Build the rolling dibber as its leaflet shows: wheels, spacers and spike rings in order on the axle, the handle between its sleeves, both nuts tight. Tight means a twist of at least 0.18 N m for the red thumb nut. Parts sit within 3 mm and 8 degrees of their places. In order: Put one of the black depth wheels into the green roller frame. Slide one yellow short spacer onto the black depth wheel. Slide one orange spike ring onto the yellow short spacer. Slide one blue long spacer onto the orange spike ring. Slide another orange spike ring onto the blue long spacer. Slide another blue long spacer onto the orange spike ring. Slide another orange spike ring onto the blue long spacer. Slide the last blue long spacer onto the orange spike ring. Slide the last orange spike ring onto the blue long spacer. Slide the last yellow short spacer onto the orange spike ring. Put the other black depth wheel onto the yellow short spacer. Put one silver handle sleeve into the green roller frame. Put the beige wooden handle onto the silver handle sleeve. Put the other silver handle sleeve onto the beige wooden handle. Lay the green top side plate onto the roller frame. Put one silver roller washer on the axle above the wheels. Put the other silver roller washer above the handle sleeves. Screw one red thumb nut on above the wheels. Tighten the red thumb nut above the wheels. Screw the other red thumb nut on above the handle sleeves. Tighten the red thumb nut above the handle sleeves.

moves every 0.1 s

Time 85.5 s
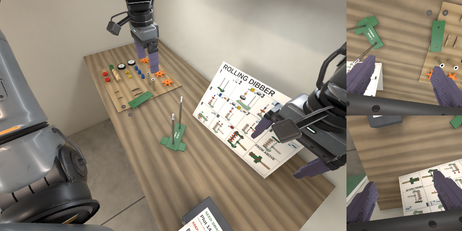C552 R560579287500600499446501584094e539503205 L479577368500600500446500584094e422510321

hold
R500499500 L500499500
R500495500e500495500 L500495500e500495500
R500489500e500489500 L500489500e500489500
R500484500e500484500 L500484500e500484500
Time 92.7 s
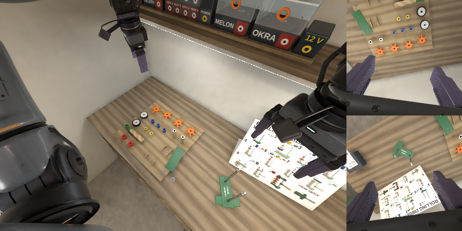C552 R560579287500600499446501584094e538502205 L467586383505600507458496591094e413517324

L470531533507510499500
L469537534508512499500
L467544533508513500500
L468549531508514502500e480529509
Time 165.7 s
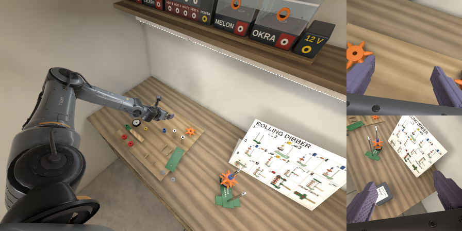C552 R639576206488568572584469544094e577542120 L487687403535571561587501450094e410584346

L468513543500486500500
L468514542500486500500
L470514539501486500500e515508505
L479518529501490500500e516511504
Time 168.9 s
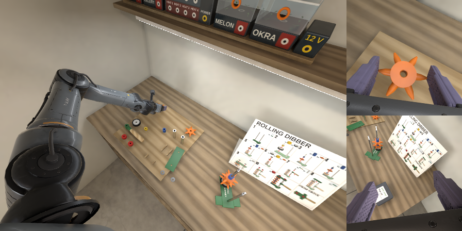C552 R639576206488568572584469544094e577542120 L479690416526571566593501463081e413586347

L535483460500514500500
L535484459500514500500
L535484460500514500500
L535484461500514500500
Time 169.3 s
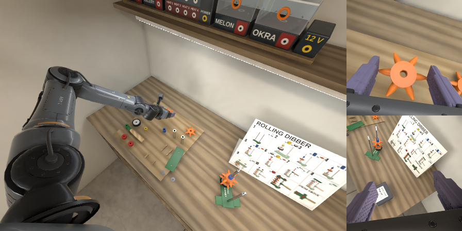C552 R639576206488568572584469544094e577542120 L494682399539571559583501444081e410583346

L534484461499514499500
L533484461499514499500
L532484461500514500500
L532484460500514500500
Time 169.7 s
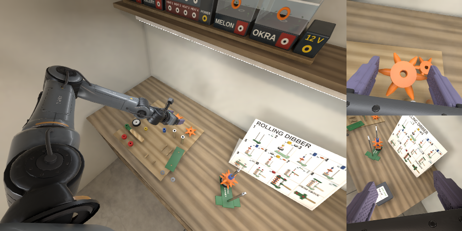C552 R639576206488568572584469544094e577542120 L509675382551571549569501428081e410583347

L534483460500514500500
L535484460500514500500e513502505
L535484461500514500500e516501506
L534484461499514500500
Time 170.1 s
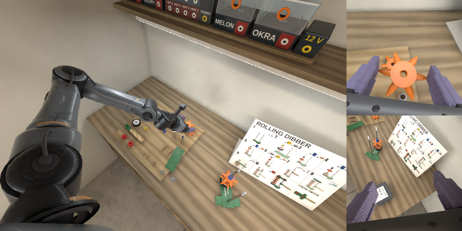C552 R639576206488569572584469544094e577542120 L525668364560571538552501415081e416584349

L532484461499513500500
L531483460500513500500
L533482459500514500500
L533483459500514500500
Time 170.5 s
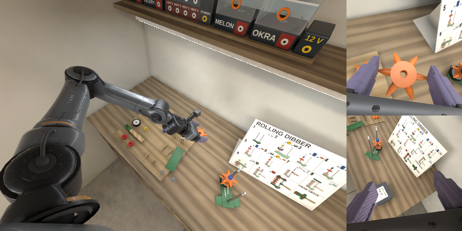C552 R639576206488569572584469544094e577542120 L538661349566571526536501407081e424586351

L534483459500514500500
L533483460500514500500e533501505
L532483460499514500500e536499503
L532484459499514500500e537500502
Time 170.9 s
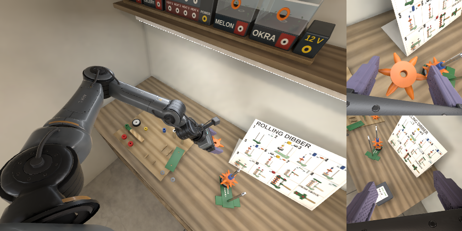C552 R639576206488569572584469544094e577542120 L555653329570571509512501401081e439587354

L532486458500514500500e539501500
L530489461500513500500
L523497470500508500500
L515503480
